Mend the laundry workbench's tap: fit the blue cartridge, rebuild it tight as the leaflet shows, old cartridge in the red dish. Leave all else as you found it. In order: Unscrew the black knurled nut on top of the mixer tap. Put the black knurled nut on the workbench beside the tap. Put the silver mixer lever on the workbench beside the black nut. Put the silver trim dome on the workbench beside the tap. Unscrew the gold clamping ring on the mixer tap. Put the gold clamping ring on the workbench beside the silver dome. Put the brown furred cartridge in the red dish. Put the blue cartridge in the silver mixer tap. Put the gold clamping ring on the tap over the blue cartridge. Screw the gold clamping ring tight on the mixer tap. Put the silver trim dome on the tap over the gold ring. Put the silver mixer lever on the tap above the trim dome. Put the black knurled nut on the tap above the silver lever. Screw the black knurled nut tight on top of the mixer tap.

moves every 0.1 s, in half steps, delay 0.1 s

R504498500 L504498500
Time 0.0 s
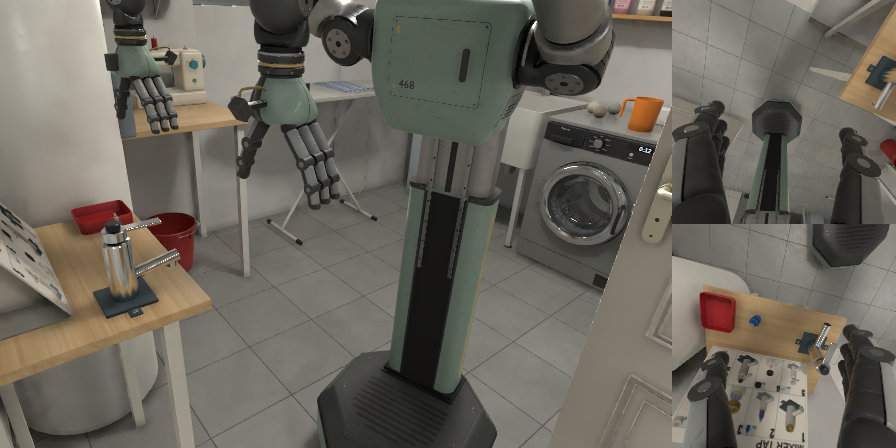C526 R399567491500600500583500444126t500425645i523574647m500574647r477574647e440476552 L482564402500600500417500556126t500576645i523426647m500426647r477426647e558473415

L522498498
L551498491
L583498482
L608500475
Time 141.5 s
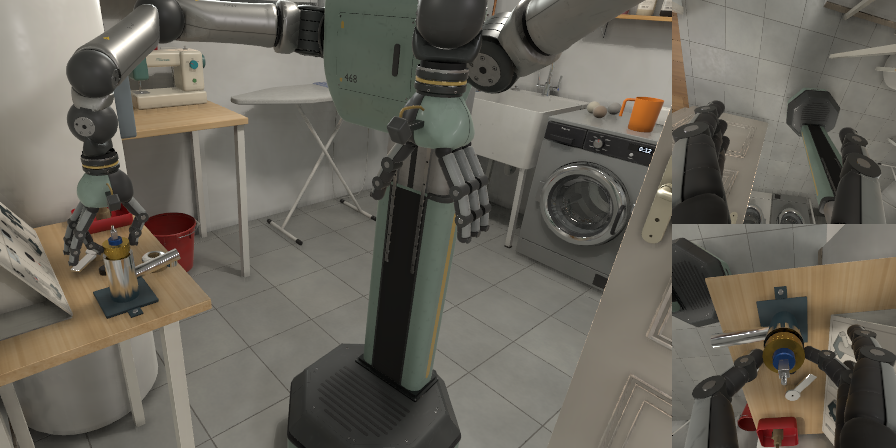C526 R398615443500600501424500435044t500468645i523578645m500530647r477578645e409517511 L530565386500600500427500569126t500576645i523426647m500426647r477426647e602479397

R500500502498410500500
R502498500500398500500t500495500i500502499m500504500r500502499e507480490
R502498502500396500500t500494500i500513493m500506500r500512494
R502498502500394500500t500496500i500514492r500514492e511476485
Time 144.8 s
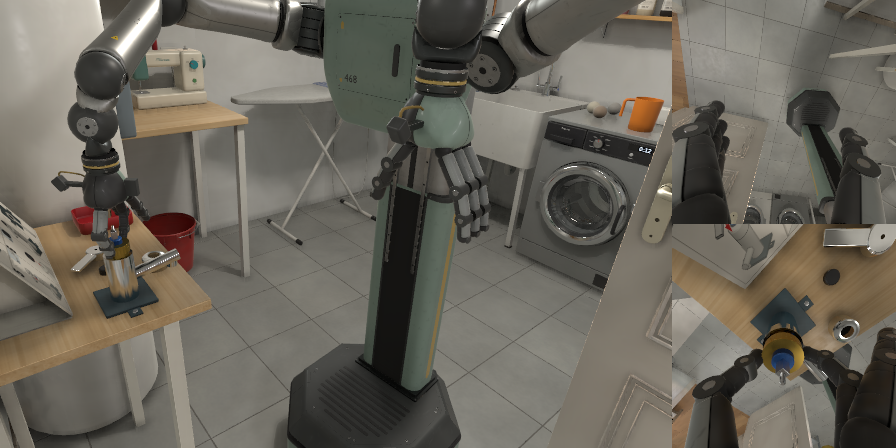C526 R399615442500600500500500600040t500469644i523597633m500527646r477597634e411510509 L530565386500600500427500569126t500576645i523426647m500426647r477426647e602479397

R500498504500554500500t500529489i500494505r500494505
R500498504498578500500t500528490i500493505m500459481r500493505
R500498504500596502500i500494504m500460481
R500498504500602500500
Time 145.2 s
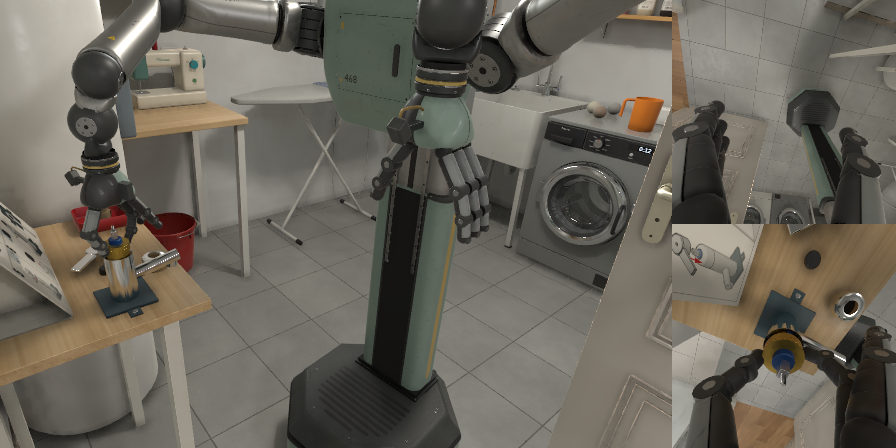C526 R399615442500600500553500585040t500470644i523590639m500527646r477590639e409514510 L530565386500600500427500569126t500576645i523426647m500426647r477426647e603479397

R500498504500604500500i500495503m500461482r500497502
R500498504500602500500i500495503r500496502e500512498
R502498504500602500500e500504498
R502496504500604502500t500527490i500496502e500500498
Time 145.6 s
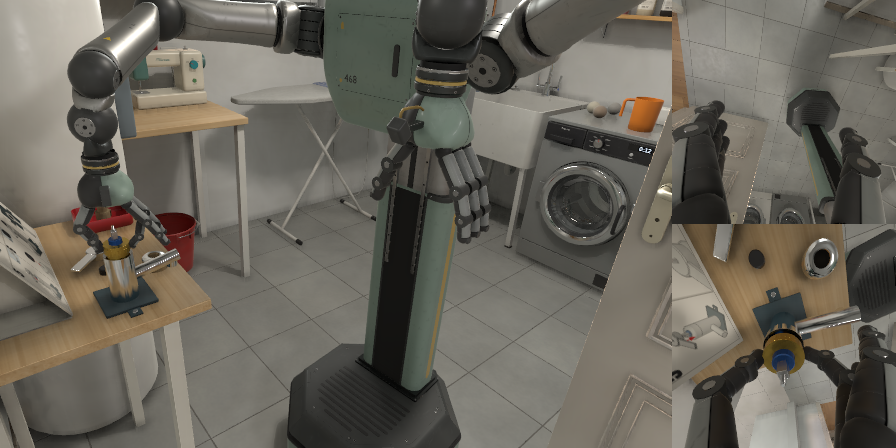C526 R398615442500600500597500523040t500470644i523585642m500527646r477585642e409517511 L530565385500600500427500569126t500576645i523426647m500426647r477426647e603479397

R500498504500604500500r500496502e502504494
R500498504500602500500e505496492
R502496504500604500500t500527491i500497501r500496502
R502496504500604500500e502498496
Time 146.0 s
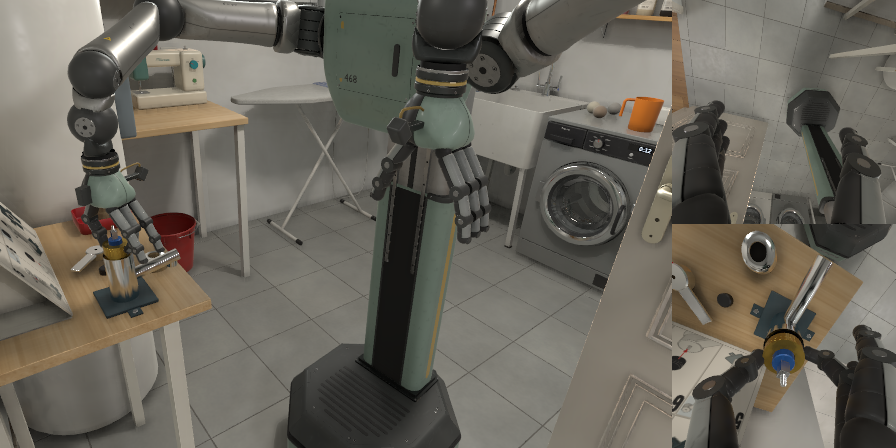C526 R398615442500600500585500447040t500470644i523582644m500527646r477582643e409517511 L530565385500600500427500569126t500576645i523426647m500426647r477426647e603479397

R500498504500600500500i500497501r500497501
R502496504500580500500i500497501e502504494
R502496504500560500500r500497501e505492492
R502498504500552500500t500526491
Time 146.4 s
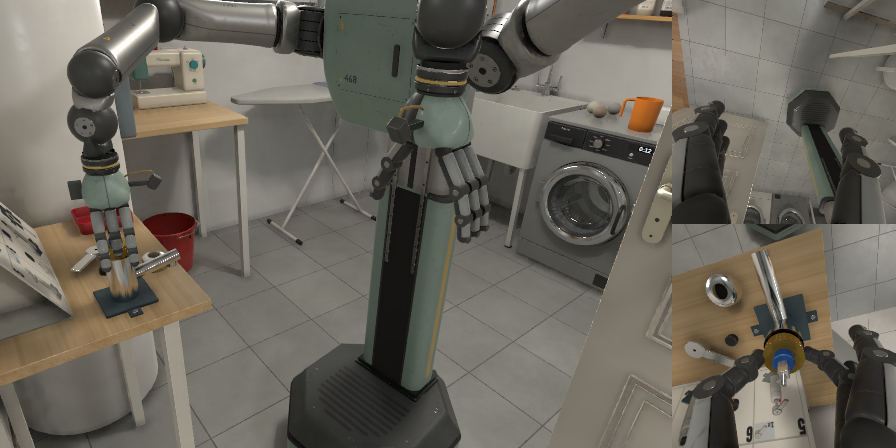C526 R398615442500600500537500407040t500470644i523578645m500528646r477579645e409517511 L530565385500600500427500569126t500576645i523426647m500426647r477426647e603479397

R502496504500550502500m500461483
R500496504500552500500e502502494
R502498504500550500500e505496490
R502498502500550500500
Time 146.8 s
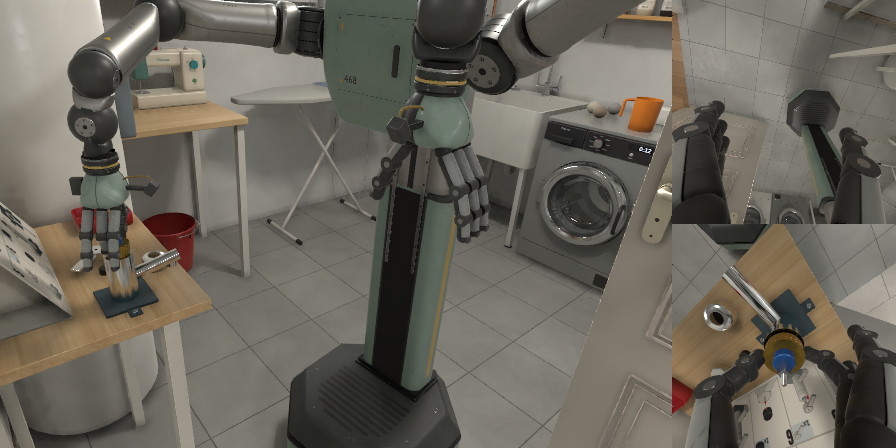C526 R398615442500600500500500400040t500471644i523578645m500528646r477578645e409517511 L530565385500600500427500569126t500576645i523426647m500426647r477426647e603479397

R502496504500552500500t500525492m500462484
R500496504500550500500e502500496
R500498504500550500500e505492492
R502496502500550500500
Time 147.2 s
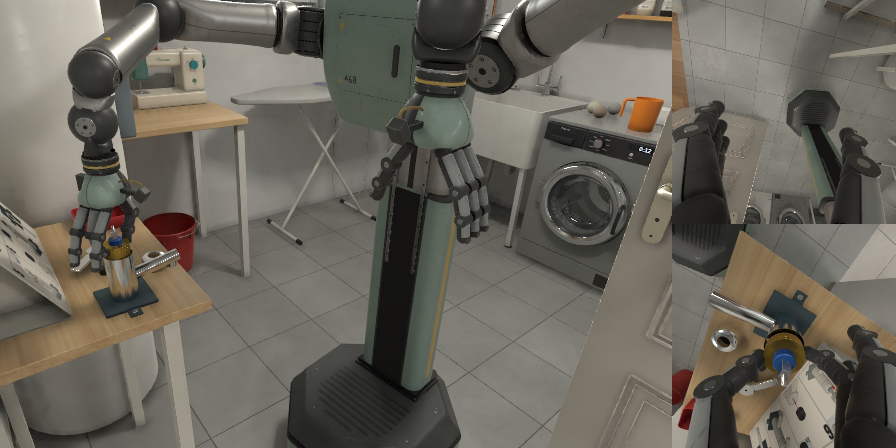C526 R398615442500600500462500408039t500471644i523578645m500528646r477578645e409517511 L530565386500600500427500569126t500576645i523426647m500426647r477426647e603479398

R502498502500548500500t500523492m500463484
R500498504500538500500m500464485
R500498504500526500500t500522493e502502494
R500498504500520500500m500465485
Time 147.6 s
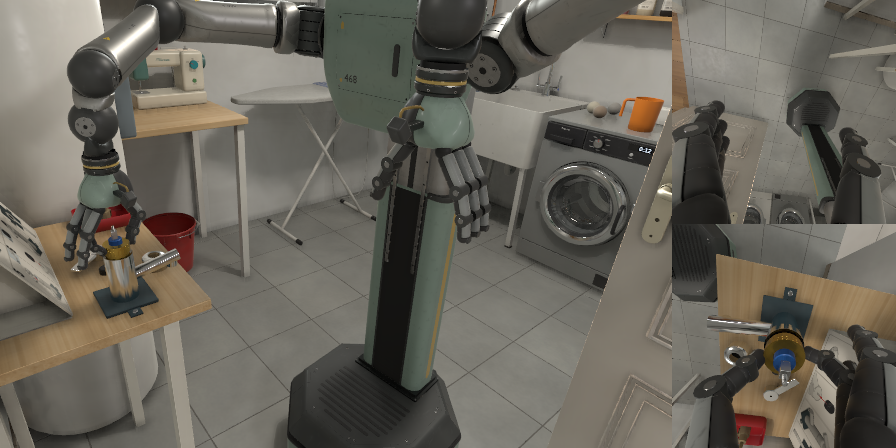C526 R398615442500600500438500422039t500471644i523578645m500528646r477578645e408518511 L530565386500600500427500569126t500576645i523426647m500426647r477426647e602478397

R502498502500498500500
hold
hold
hold
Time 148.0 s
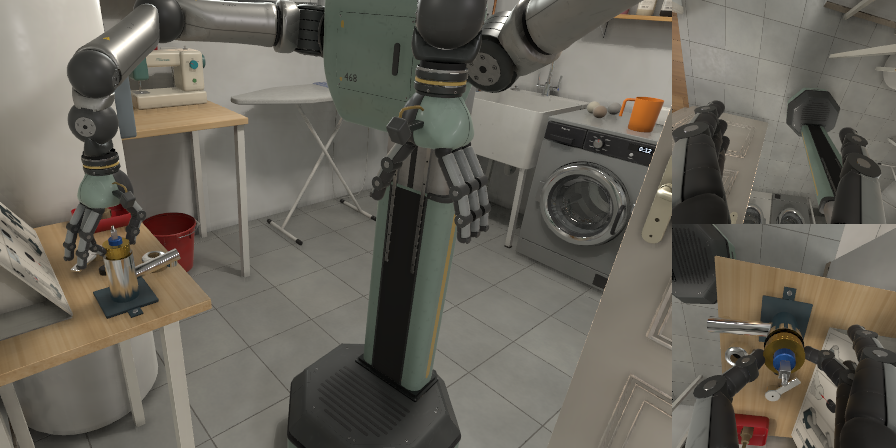C526 R398615442500600500439500421039t500471644i523578645m500528646r477578645e408518511 L530565386500600500427500569126t500576645i523426647m500426647r477426647e602478397

hold
R502498504500500500500t500518494m500471489
R502498504500498500500t500507498m500488497
Rt500499500m500500501
Rm500501500
Rt500499500
Rt500499500
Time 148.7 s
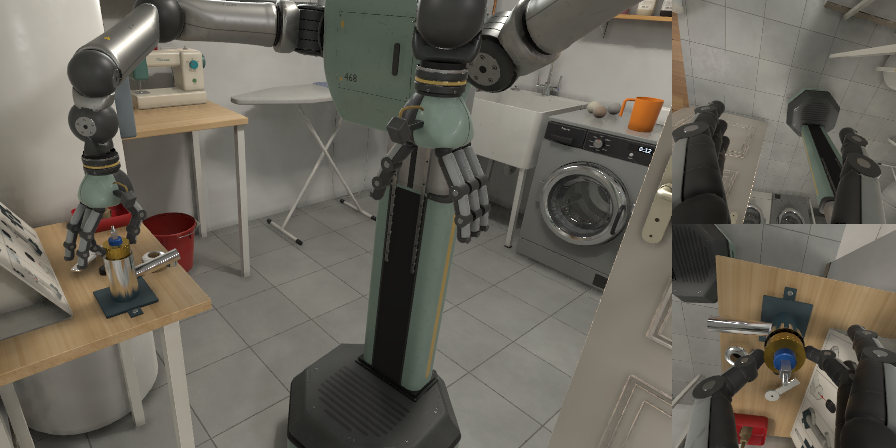C526 R399615443500600500440500420044t500469644i523578645m500531647r477578645e408518511 L530565386500600500427500569126t500576645i523426647m500426647r477426647e602478397

R500498502t500497500m500501500e505490492
R500490502t500493500i500507497m500505500r500507497e504482494
R500466502t500490500i500516491m500510499r500514492e502480500
R502446504500498500500t500489500i500516491m500511499r500514492e502472504
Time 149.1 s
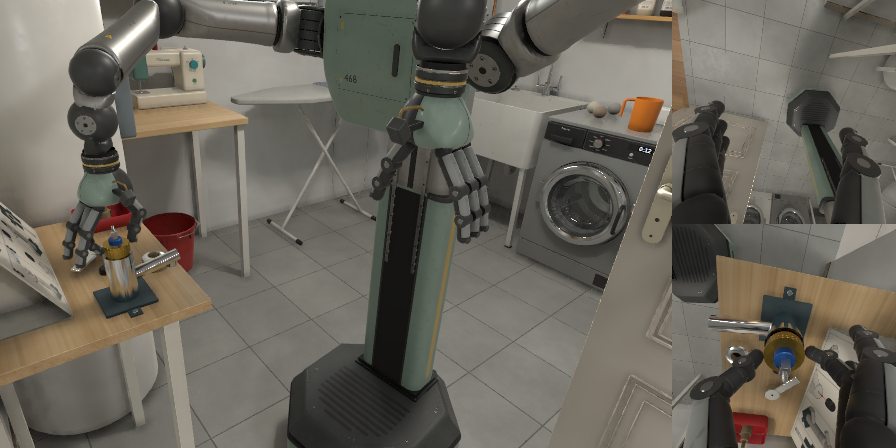C526 R398612443500600500440500420054t500464644i523584642m500535647r477584642e409514512 L530565385500600500427500569126t500576645i523426647m500426647r477426647e602479397

R502434504500490500500i500515490m500507500r500513491e506458500
R502434506500476500500i500511492r500511492e510446501
R503450512500446500500r500509494e508452505
R505472520500420500500i500504496e505460510
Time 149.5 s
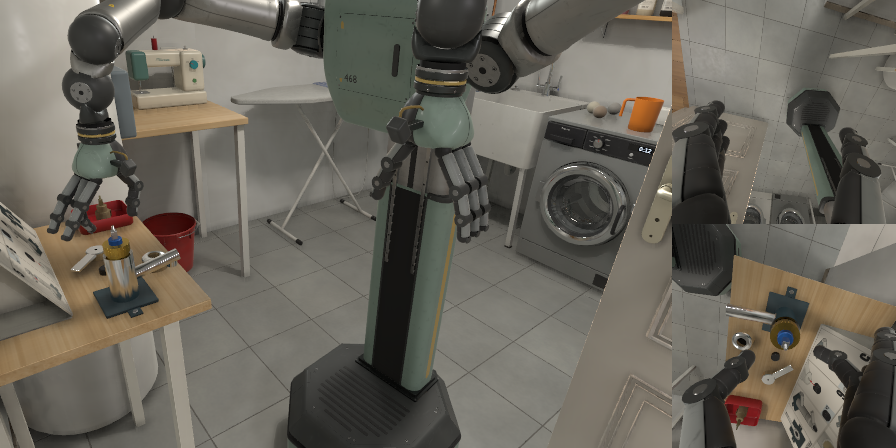C526 R399599444500600500459500409068t500456644i523601631m500542647r477599632e410504514 L530565386500600500427500569126t500576645i523426647m500426647r477426647e602479397

R504490530500408500500r500504497e499476518
R503498538500406500500e492490528
R505506542500406500500e492490530
R507514545500408500500e494488528
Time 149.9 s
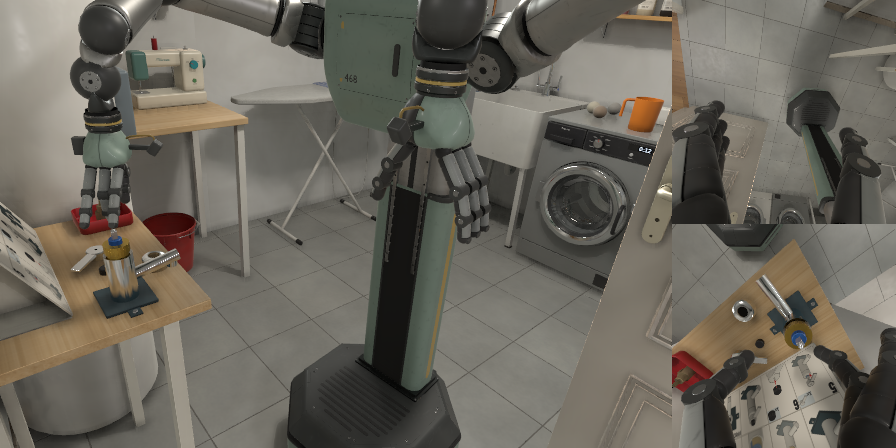C526 R400599451500600500528500404069t500456644i523602629m500542647r477603629e408499520 L530565386500600500427500569126t500576645i523426647m500426647r477426647e602479397

R509520545500406500500i500501500e490502529
R507524545500404500500e488512529
R507526543500406500500e488516527
R507530541500406500500e486524527
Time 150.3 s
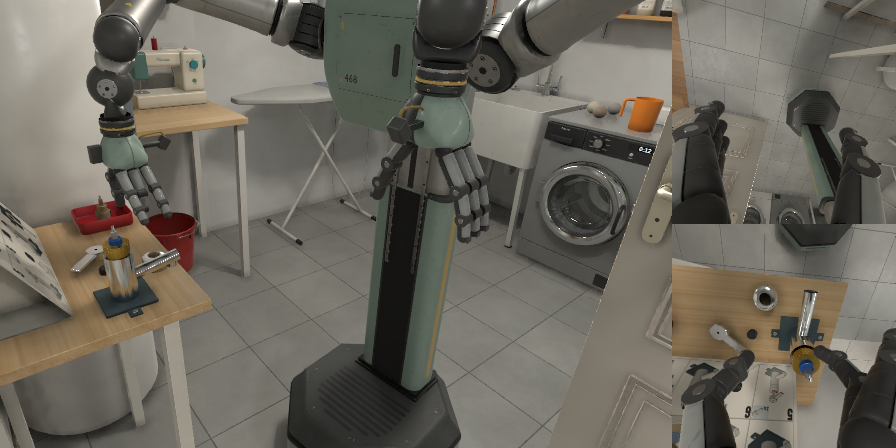C526 R402605461500600499590500455069t500456644i523603629m500542647r477603629e406500528 L530565386500600500427500569126t500576645i523426647m500426647r477426647e602479397

R505538540500406500500e486530525
R505546540500408502500e488532523
R505558540500414502500e489538521
R505568538500424500500e489548517
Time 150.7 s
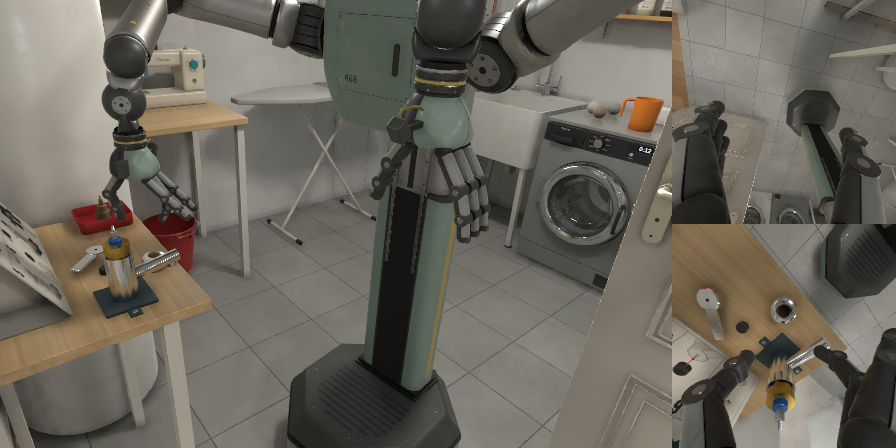C526 R402615468499600499599501514069t500456644i523603629m500542647r477603629e403507534 L530565386500600500427500569126t500576645i523426647m500426647r477426647e602479397

R506578532500454500500e489558513
R504578522
R501562512
R502542504
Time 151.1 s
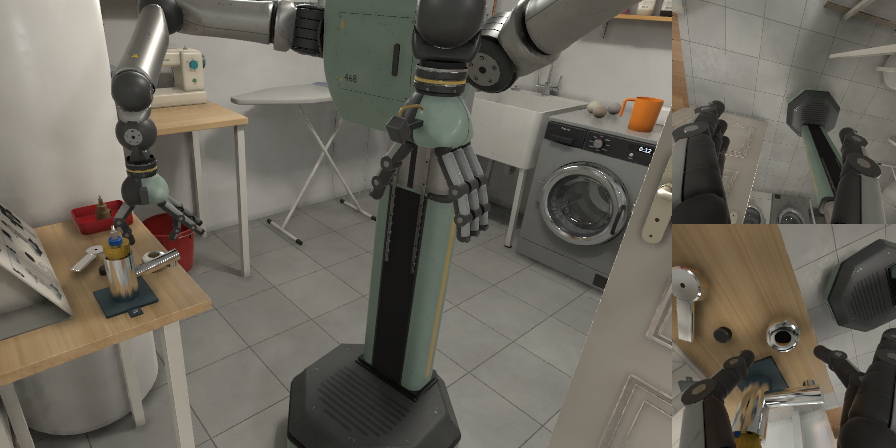C526 R403631473500600499594500534069t500456644i523603629m500542647r477603629e402518536 L530565386500600500427500569126t500576645i523426647m500426647r477426647e602479397

R504520500
hold
R500498502
hold
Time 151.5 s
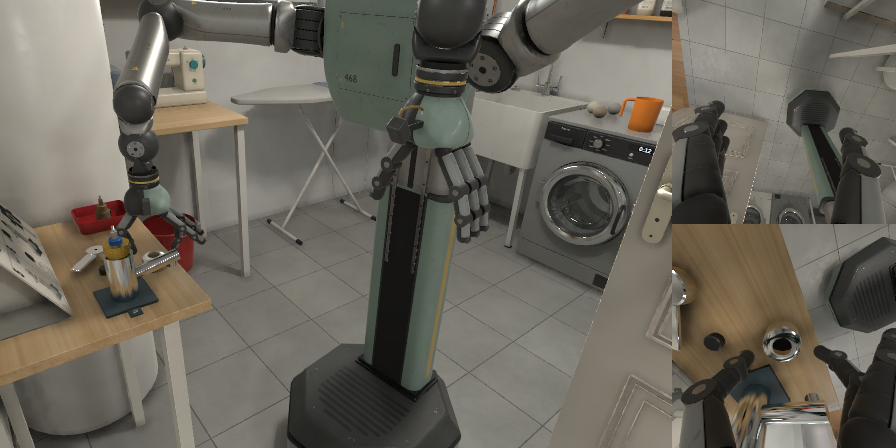C526 R403634473500600499594501534069t500456644i523603629m500542647r477603629e402520535 L530565386500600500427500569126t500576645i523426647m500426647r477426647e602479397

hold
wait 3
R504498500
hold
hold
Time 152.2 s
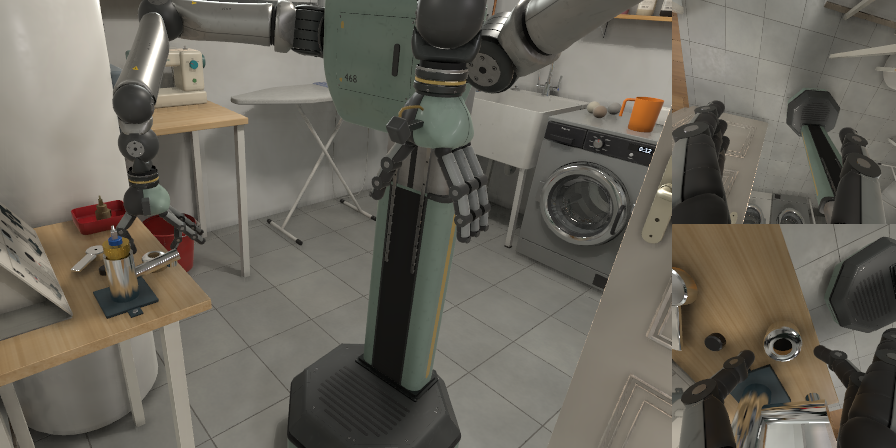C526 R403634473500600499594501533069t500456644i523603629m500542647r477603629e402520535 L530565386500600500427500569126t500576645i523426647m500426647r477426647e602479397

hold
R500516502t500501501m500498500
R498534502500498500500t500505500i500499501m500493499r500499501
R500536502t500502500i500500499m500499500r500499500
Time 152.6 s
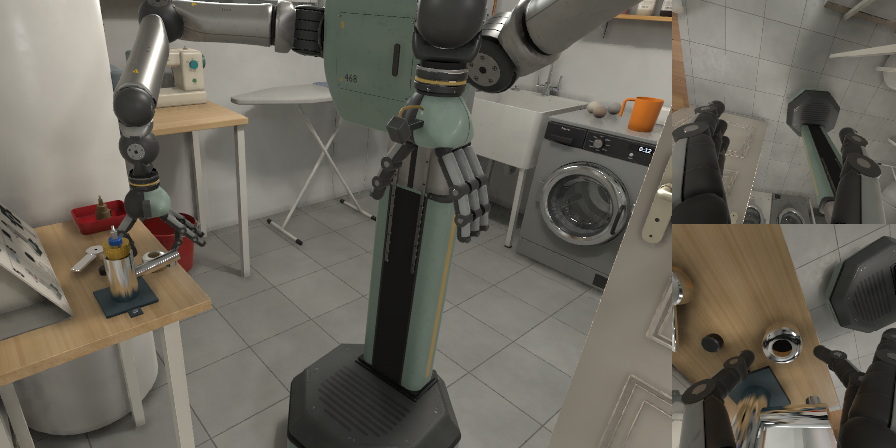C526 R403638473500600499594501534065t500457645i523603629m500540646r477603629e402522534 L530565386500600500427500569126t500576645i523426647m500426647r477426647e602479397

R500528502
R502516502m500502500r500501499e500522498
R502506502i500502498r500502498e500522504
Ri500502498
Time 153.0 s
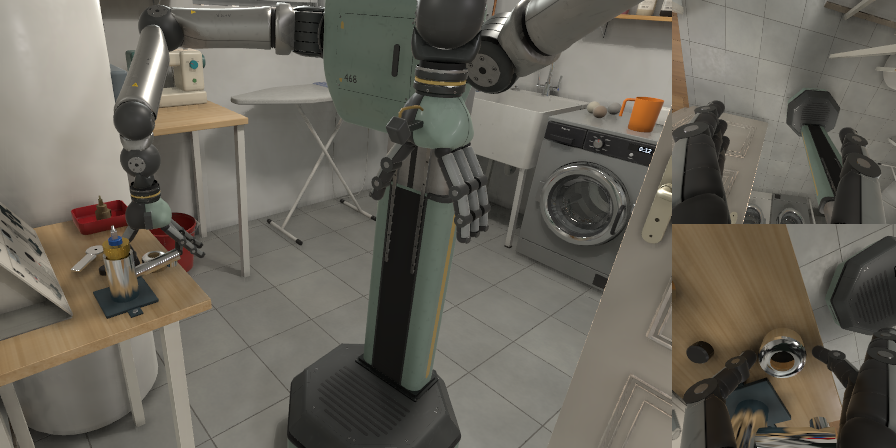C526 R403642473500600499594500534064t500458645i523599632m500540646r477599632e402526534 L530565386500600500427500569126t500576645i523426647m500426647r477426647e602479397

Rr500504496
Rr500503497
Ri500502498r500503498
hold
Rr500504496
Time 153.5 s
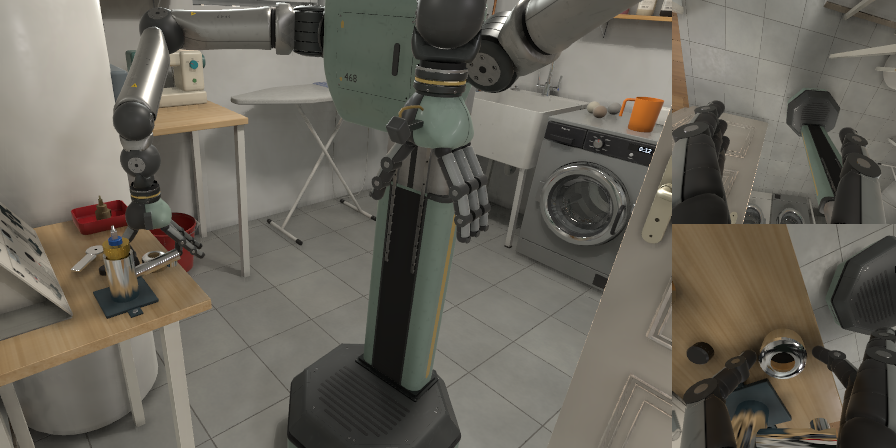C526 R403642473500600499594501534064t500458645i523597634m500540646r477600631e402526534 L530565386500600500427500569126t500576645i523426647m500426647r477426647e602478397

Rt500502500i500506495m500498500r500502498
Rt500505500m500495500
R500498502500498500500t500509500m500491500
Rt500511500m500489500
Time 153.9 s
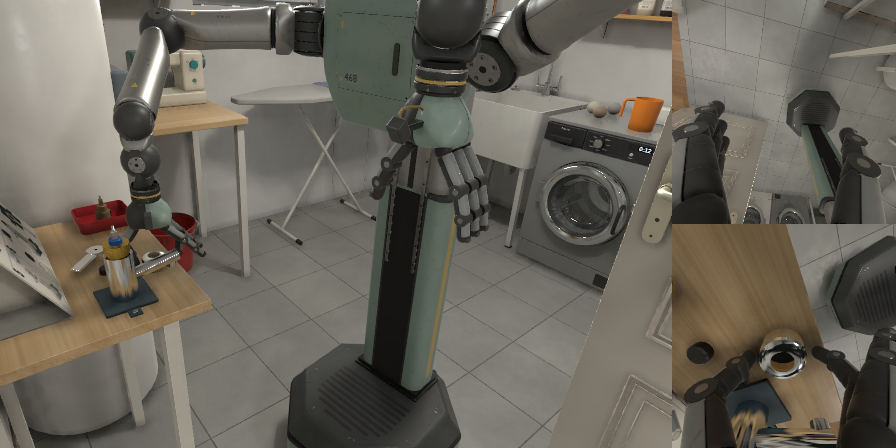C526 R403642473500600499594501534059t500461645i523601630m500538646r477602629e402526534 L530565386500600500427500569126t500576645i523426647m500426647r477426647e602478397

Rt500504500i500500499m500495500
Rt500513497i500498502m500481495r500496503
Rt500523493i500495504m500465487r500494505
Rt500529490i500494505m500457481r500494505
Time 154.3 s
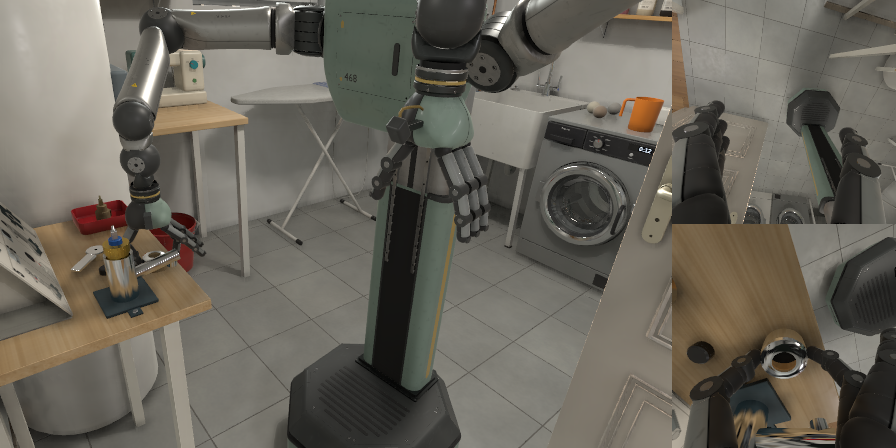C526 R403642473500600499594501535047t500466645i523601630m500532646r477600631e402526534 L530565386500600500427500569126t500576645i523426647m500426647r477426647e602478397

Ri500494505r500494505
Rt500530490i500494505m500457481r500494505
R502494502t500529490i500493505m500458482r500493505
R500470500i500493505r500493504
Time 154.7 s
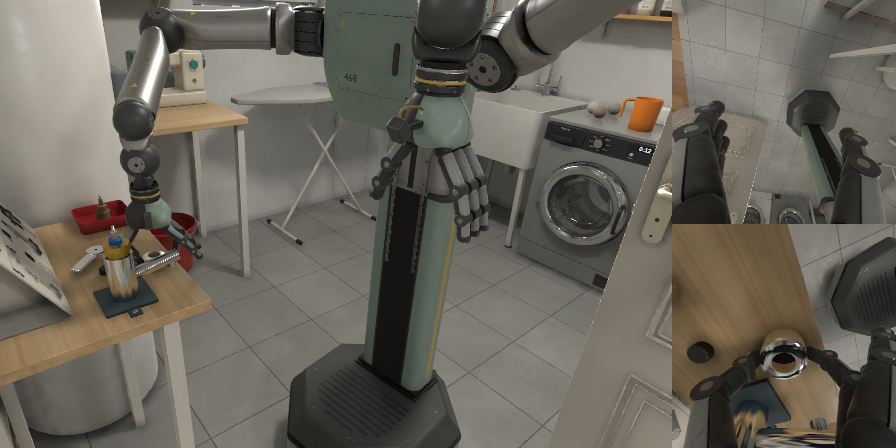C526 R403642473500600499594500535046t500467644i523594636m500531646r477593637e402526534 L530565386500600500427500569126t500576645i523426647m500426647r477426647e602478397

R498438498500502500500t500528491m500459483r500494504
R499406490i500495503r500493504
R502384478500504500500i500497502r500493504
R500380466500506500500r500496502e507440484
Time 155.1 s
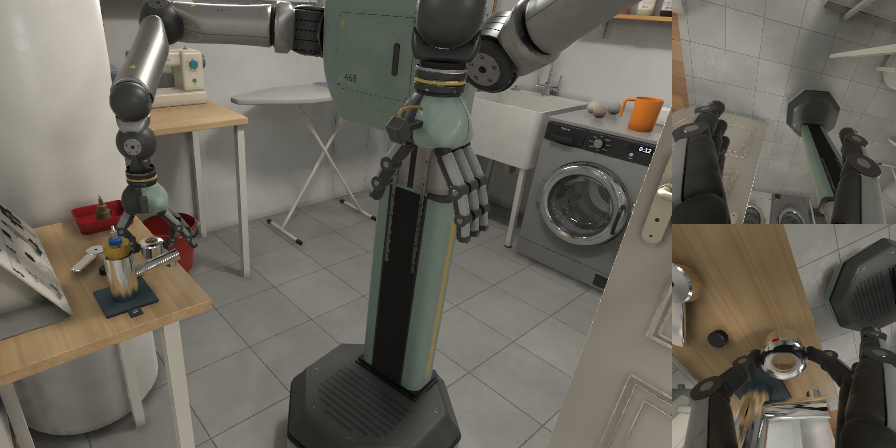C526 R402626471500600499594501534046t500467644i523587641m500531646r477585642e401517537 L530565386500600500427500569126t500576645i523426647m500426647r477426647e602478397

R497380454502506500500i500498501r500497501e512438469
R494386439502506500500i500499500r500498501e520436449
R493398431500506500500m500460483r500497501e528432436
R491416427500506500500i500498501r500497501e531446430
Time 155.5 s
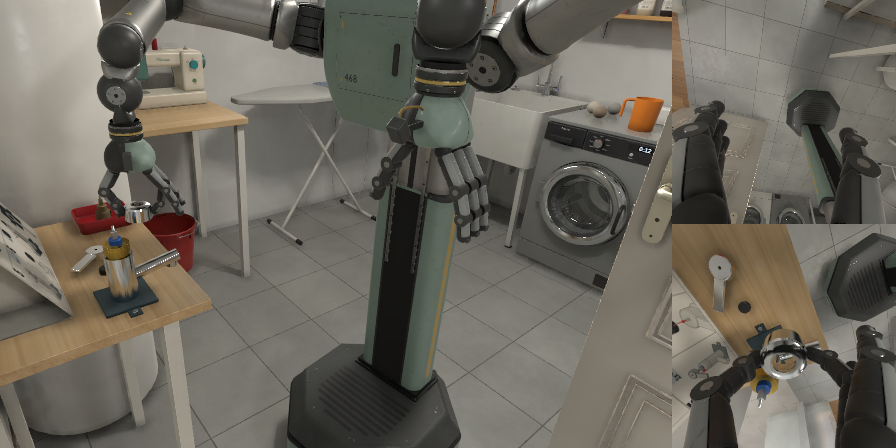C526 R401601460499600499596501529046t500467644i523585642m500531646r477581644e405502528 L530565386500600500427500569126t500576645i523426647m500426647r477426647e602479397

R491442429500506500500i500496502e533464424
R492482437500506500500e529488428
R495524452500504500500
R496558474500502500500i500497501m500459483
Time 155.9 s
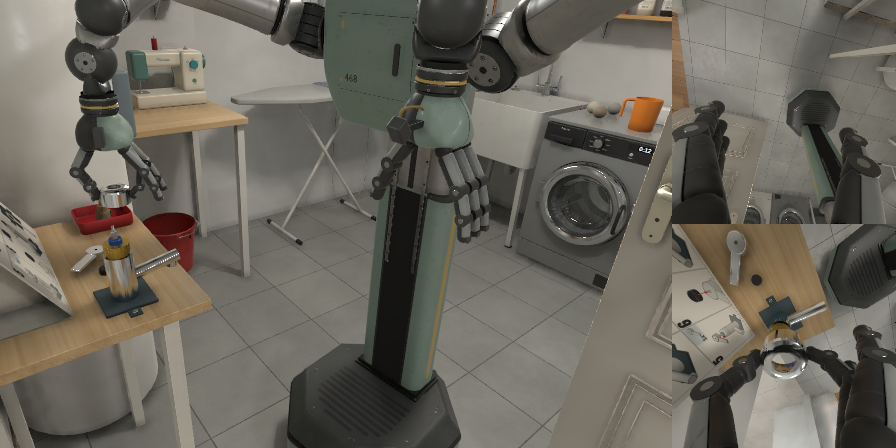C526 R399592445500600500597500525046t500467644i523582644m500531646r477578645e411499514 L530565385500600500427500569126t500576645i523426647m500426647r477426647e602479397

R496572494
R500562504
R502540504i500498501
R502520504
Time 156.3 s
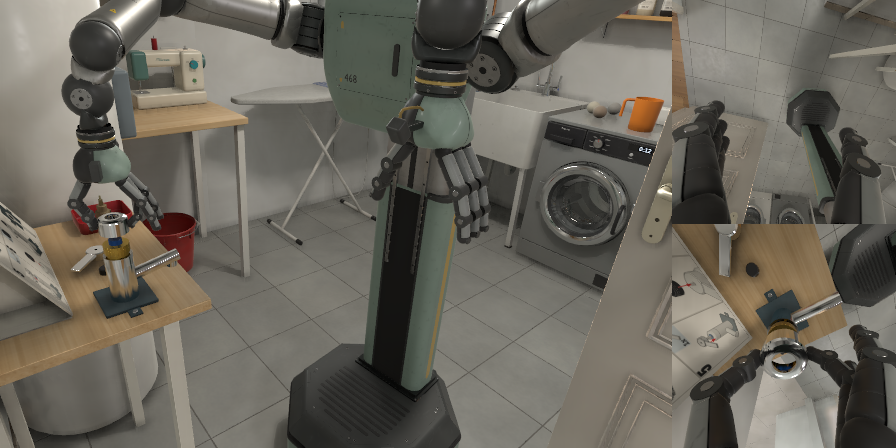C526 R399606442500600500597500525046t500467644i523579645m500531646r477578645e410507511 L530565386500600500427500569126t500576645i523426647m500426647r477426647e602479397

R502506502
hold
R500500502
hold
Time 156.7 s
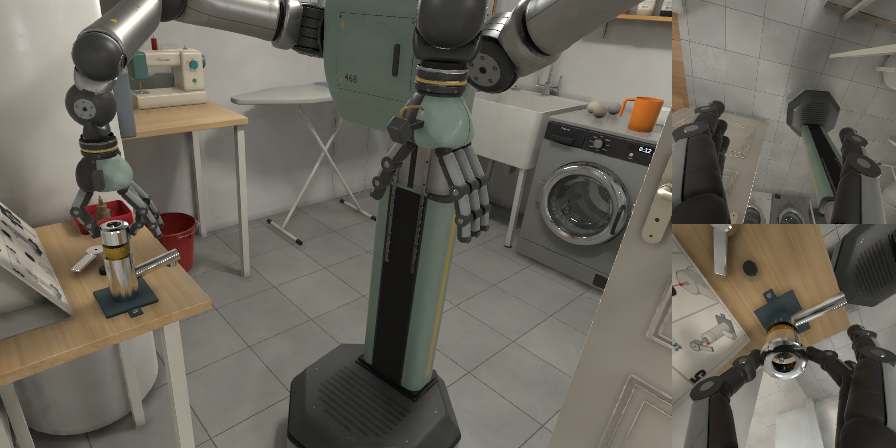C526 R399608442500600500597500525046t500467644i523578645m500531646r477578645e410508511 L530565386500600500427500569126t500576645i523426647m500426647r477426647e602479397

hold
hold
hold
R498500502
R498504502
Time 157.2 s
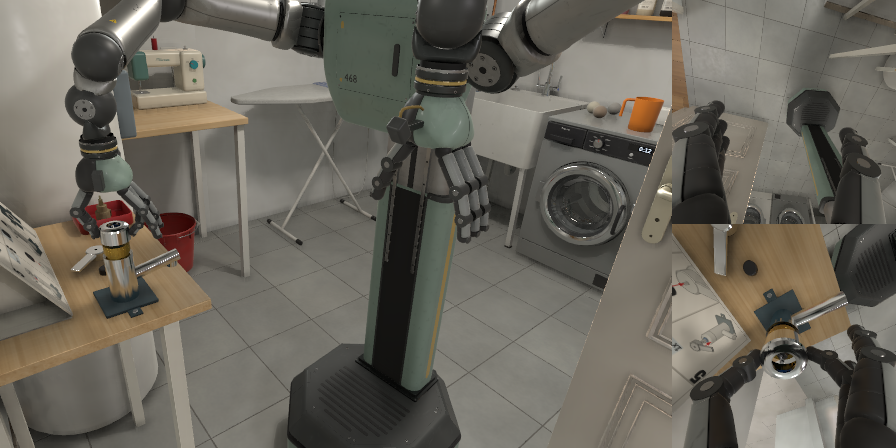C526 R399608442500600500597501525046t500467644i523578645m500531646r477578645e410508511 L530565386500600500427500569126t500576645i523426647m500426647r477426647e602479397

R500508504
R500508504
R500508502
R502510502
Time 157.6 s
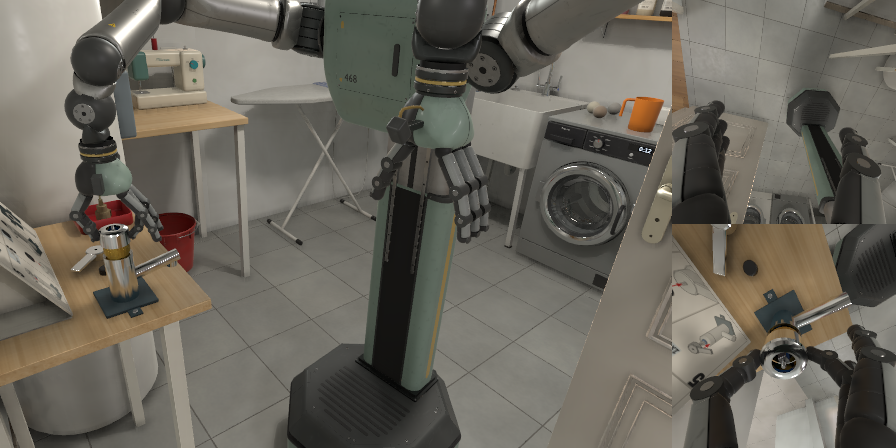C526 R398610442500600500597500525046t500467644i523578645m500531646r477578645e410509510 L530565386500600500427500569126t500576645i523426647m500426647r477426647e602479397

R502510502
R500508502
R500508502
R500508502
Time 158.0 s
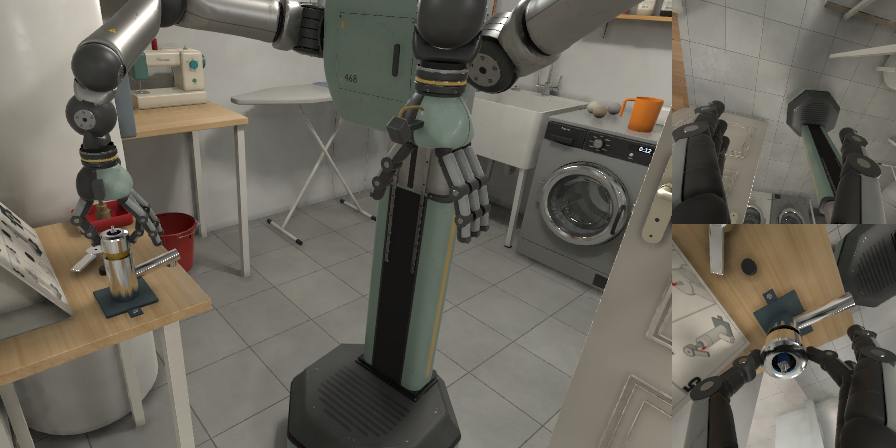C526 R398613442500600500597500525046t500467644i523578645m500531646r477578645e410510510 L530565386500600500427500569126t500576645i523426647m500426647r477426647e602479397

R502508502
R502508502
R500508504
R500510504
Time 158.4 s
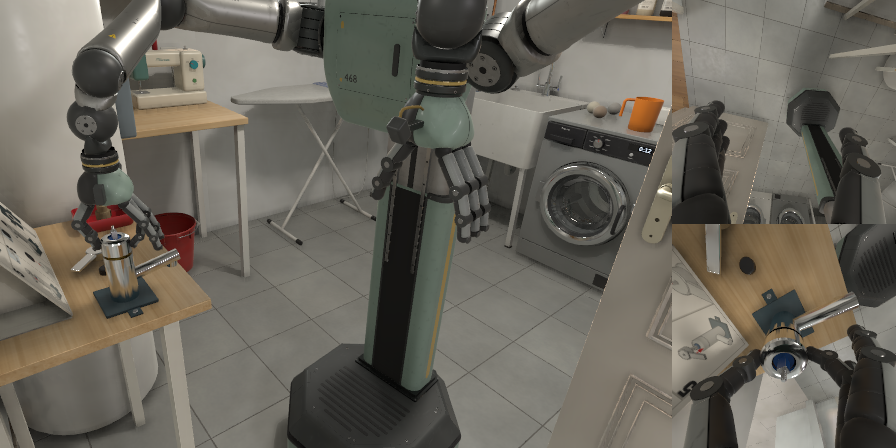C526 R398615442500600500597501525046t500467644i523578645m500531646r477578645e410512509 L530565386500600500427500569126t500576645i523426647m500426647r477426647e602479397

R502510504
R502506502
hold
R500504504
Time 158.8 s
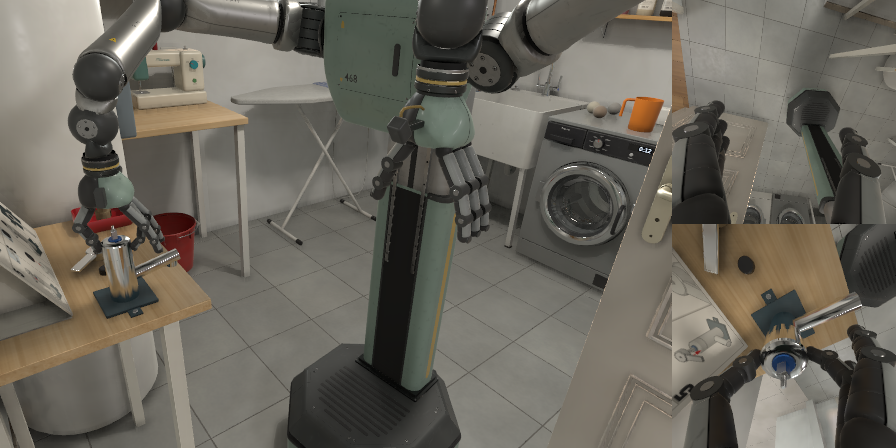C526 R398616442500600500597501525046t500468644i523578645m500531646r477578645e410513509 L530565386500600500427500569126t500576645i523426647m500426647r477426647e602479397

hold
hold
R500498502
hold
R500500502
hold
R500498502
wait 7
R500500504500502500500t500522494m500466488
R500504504500504500500t500509498m500486497
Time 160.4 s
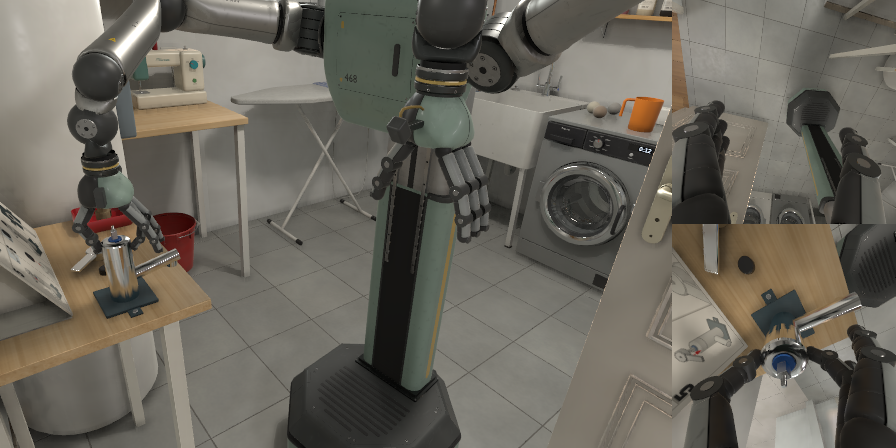C526 R398616442500600500597500524046t500468644i523578645m500531646r477578645e410513509 L530565386500600500427500569126t500576645i523426647m500426647r477426647e602479397

Rt500499500m500500501
Rm500500501
Rt500499500m500499500
Rt500499500m500500499
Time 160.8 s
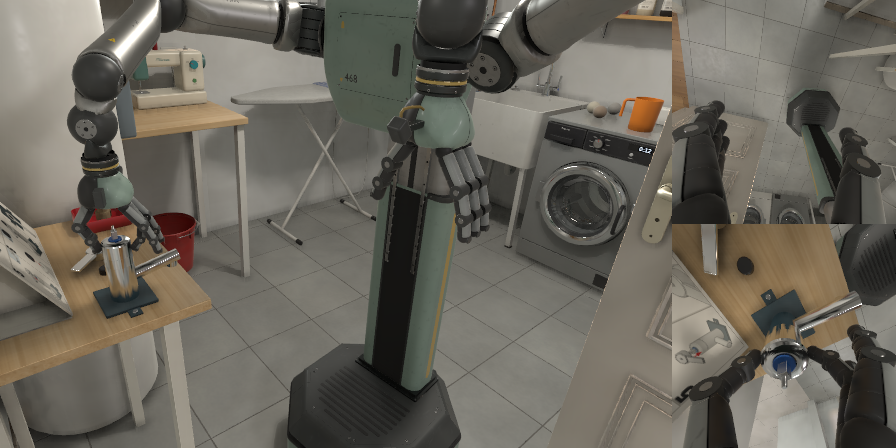C526 R398616442500600500597500523050t500466644i523578645m500534647r477578645e410513509 L530565386500600500427500569126t500576645i523426647m500426647r477426647e602479397

R502498502t500498500m500501499
R502490502t500493500i500507496m500505499r500507497
R502470502t500491500i500514492m500507500r500514493
R502450502t500494501i500517490r500514492
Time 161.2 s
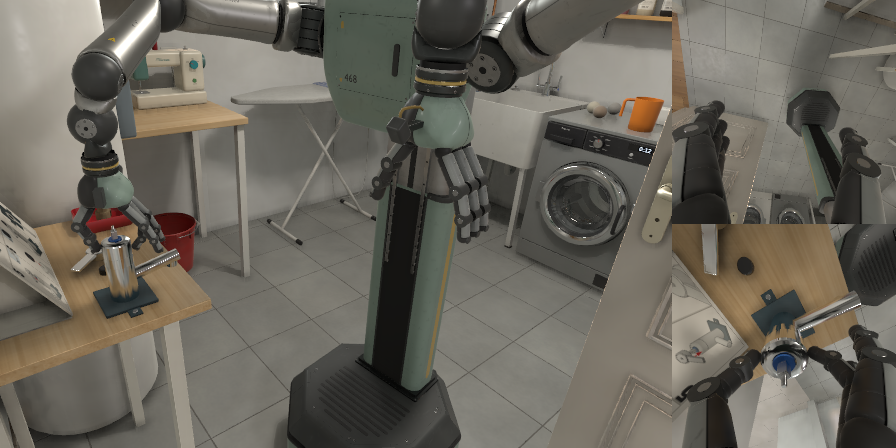C526 R398614442500600500597500523059t500461644i523584642m500538646r477584642e410511510 L530565385500600500427500569126t500576645i523426647m500426647r477426647e602479397

R502438502i500516490m500503501r500516489
R500438506i500512492
R491452515500504500500i500507494r500509493
R478474531500508500500i500503497
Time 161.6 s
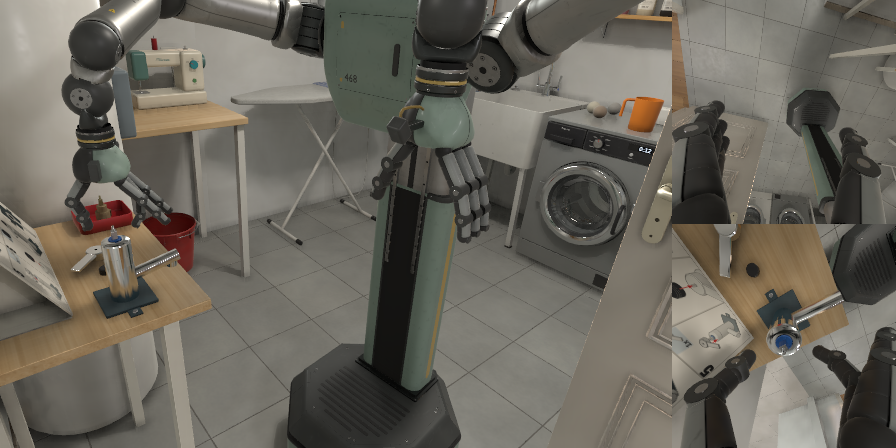C526 R398601443499600500598501522066t500458645i523600632m500541647r477600632e410505513 L530565386500600500427500569126t500576645i523426647m500426647r477426647e602479397

R456500555500512500500i500504497
R441524578500514500500i500503498r500501499
R436542588500516500500i500503497e476522560
R436550588500516500500e480524555
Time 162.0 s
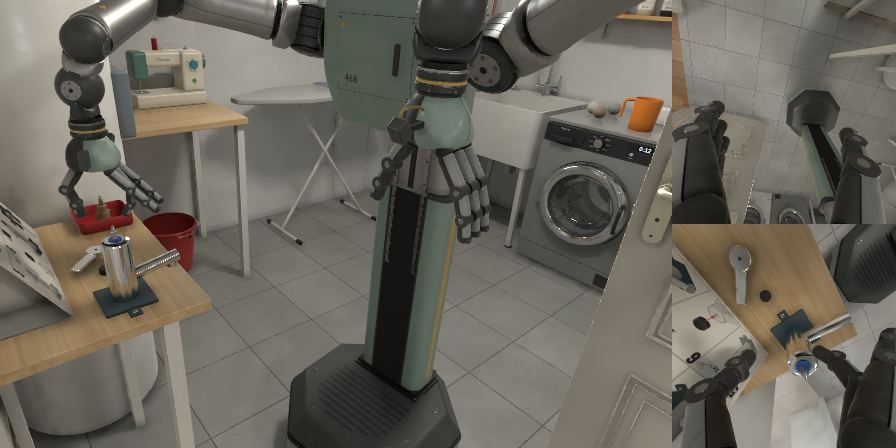C526 R386606458499600500599501512066t500458645i523601630m500541647r477602630e405507525 L530565386500600500427500569126t500576645i523426647m500426647r477426647e602479397

R438558582500516500500i500502498e483534549
R439564576500518500500r500502498e487536537
R443570568500518500500e490542527
R450572561500516500500e488556529
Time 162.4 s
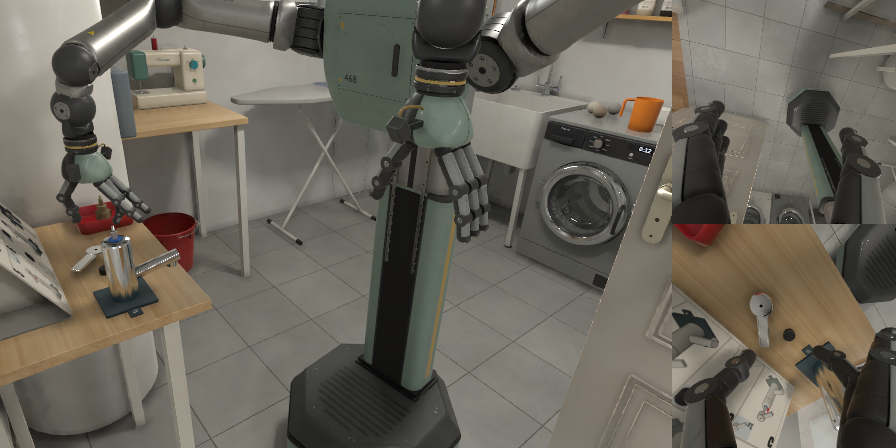C526 R372620475500600500600500498066t500458645i523601631m500541647r477601631e402515535 L530565386500600500427500569126t500576645i523426647m500426647r477426647e602479397

R463570548498514502500
R476564534500512502500
R487548519500510502500
R497536508500508500500
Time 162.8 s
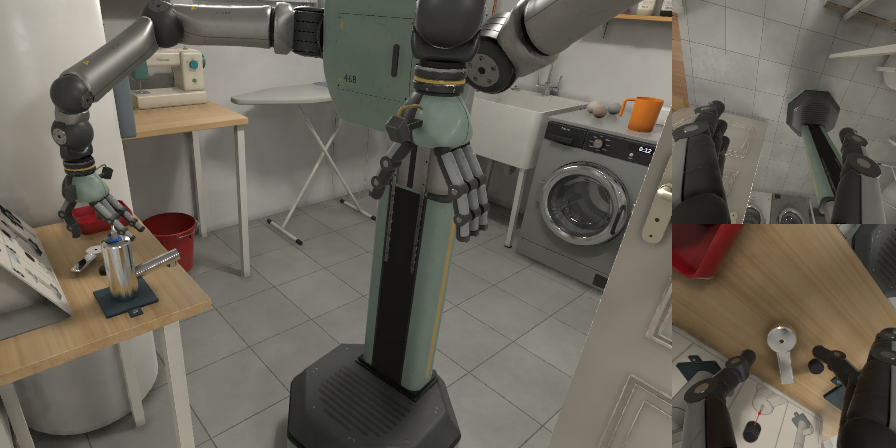C526 R366635483500600500599500488066t500458645i523601631m500541647r477601631e401525538 L530564386500600500427500569126t500576645i523426647m500426647r477426647e602479397

R502518500
hold
hold
hold
R502510498500492502500t500501500i500502498m500498500r500502498
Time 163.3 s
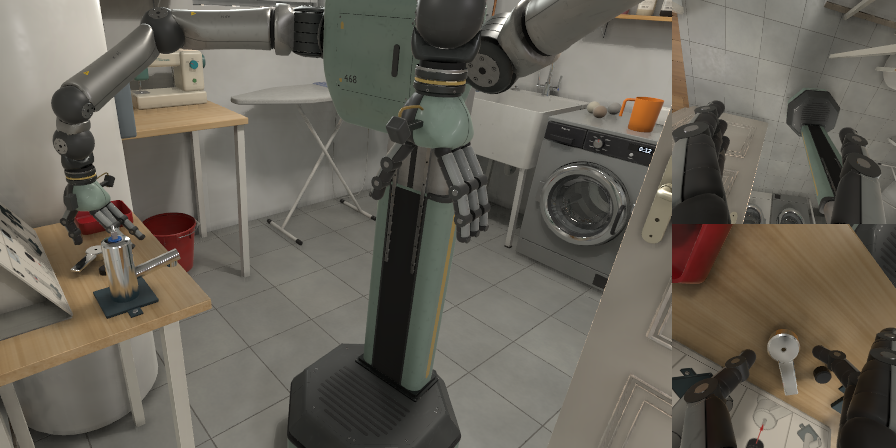C526 R366637483500600500599500487066t500458645i523601631m500541647r477601631e401526537 L530565386500600500427500569126t500576645i523426647m500426647r477426647e602479397

R500520496500486502500t500505500m500495500
R500524496500490500500t500508499i500501499m500489499r500501499
R502520498t500501500i500502498m500499500r500502498
R504514500t500501500m500499500
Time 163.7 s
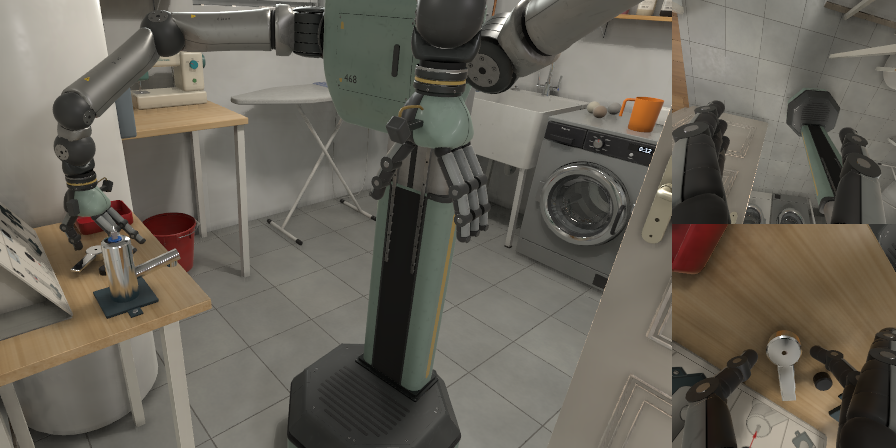C526 R366641482500600500600500494054t500462645i523600631m500534646r477600632e402529534 L530565386500600500427500569126t500576645i523426647m500426647r477426647e602479397

Ri500504497m500502500r500504497
hold
R500498502i500502498r500502498
hold
